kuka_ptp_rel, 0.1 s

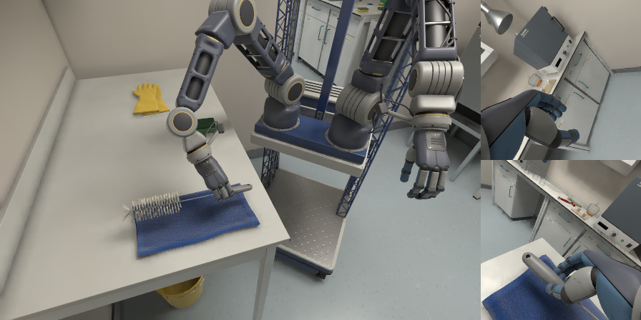R joints 28 36 22 99 36 50 -84, 688 -114 82, -24 17 -96, 58 81 0, 15, tips 13 25 104, 18 54 105, 4 52 105, -11 48 102. L joints -25 -6 -45 127 -14 15 11, 600 281 220, 10 3 -99, -93 -34 -11, 35, tips 13 -15 104, 18 -63 105, 3 -63 106, -10 -64 102. Torso joints 535. Camera 1091 129 616, -67 -33 -67, -46 89 1

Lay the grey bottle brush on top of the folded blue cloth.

R: PTP_REL {A1 -0.11, A2 1.13, A3 0.15, A4 0.18, A5 0.16, A6 -1.18, A7 -0.71}
R: GRIP(0.4)
L: GRIP(35.2)
